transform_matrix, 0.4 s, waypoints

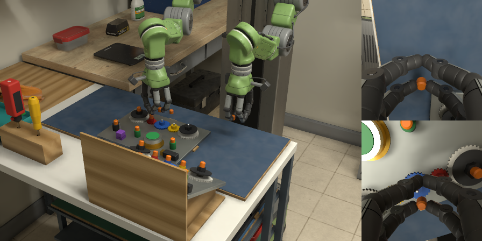R 518 8 87, -1 -1 -100, -26 -96 1, 0, tips 18 -4 146, 18 7 146, -18 12 146, -18 -12 146. L 401 244 89, 0 0 -100, 99 12 0, 0, tips 19 6 145, 18 -6 145, -18 -12 147, -18 12 146. Base. Camera 1470 883 793, -67 -54 -50, -63 78 -1
right matrix: 0.965 -0.263 -0.006 0.518 -0.264 -0.965 -0.010 0.008 -0.004 0.011 -1.000 0.087; gripper: 0.000; thumb: 0.018 -0.004 0.146; index: 0.018 0.007 0.146; middle: -0.018 0.012 0.146; ring: -0.018 -0.012 0.146
left matrix: -0.117 0.993 0.000 0.401 0.993 0.117 -0.001 0.244 -0.001 -0.001 -1.000 0.089; gripper: 0.000; thumb: 0.019 0.006 0.145; index: 0.018 -0.006 0.145; middle: -0.018 -0.012 0.147; ring: -0.018 0.012 0.146
base: 0.000 0.000 0.000

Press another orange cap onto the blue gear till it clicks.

right matrix: 0.965 -0.263 -0.001 0.518 -0.263 -0.965 -0.003 0.016 0.000 0.003 -1.000 0.066; thumb: 0.018 0.006 0.141; index: 0.018 -0.007 0.139; middle: -0.018 -0.003 0.140; ring: -0.018 0.003 0.140
left matrix: -0.116 0.993 0.001 0.401 0.993 0.116 -0.001 0.244 -0.001 0.000 -1.000 0.089; thumb: 0.019 -0.003 0.141; index: 0.018 0.005 0.140; middle: -0.018 0.004 0.140; ring: -0.018 -0.004 0.140
